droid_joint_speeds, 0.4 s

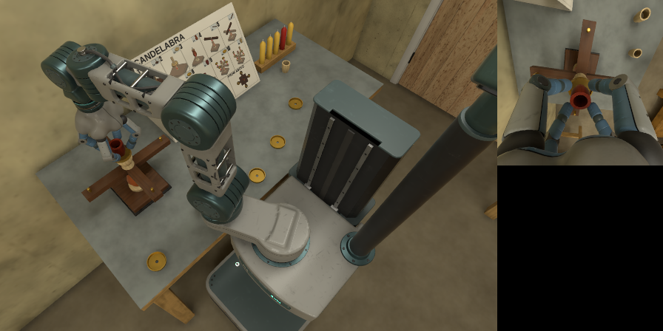R joints 65 6 -5 106 0 79 -125, 225 -438 238, 0 0 -100, 59 81 0, 47, tips 0 -33 158, 33 0 158, 0 33 157, -33 0 157. Torso joints 595. Base. Camera 330 137 938, -37 -36 -86, -71 71 1

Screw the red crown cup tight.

[0.27, -0.44, 0.00, 0.01, 0.06, 0.00, -1.71, 0.78, 0.000, 0.018, -0.001, -0.021, 0.000, 0.000, 0.000, -0.016, 0.000, 0.018, 0.000, 0.000, 0.000, 0.000, 0.000, 0.000]
